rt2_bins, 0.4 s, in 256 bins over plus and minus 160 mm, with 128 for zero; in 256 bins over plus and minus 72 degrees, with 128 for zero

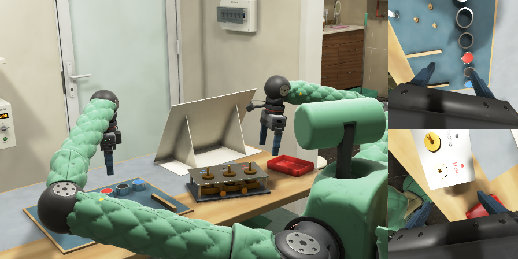R 440 -354 143, 9 11 -99, 74 -67 0, 110. L 800 68 142, 1 0 -100, 74 -68 0, 84. Camera -335 1214 737, 55 -79 -29, -83 -56 -3

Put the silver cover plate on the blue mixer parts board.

0 129 128 124 128 128 128 58 119 115 128 127 129 128 60
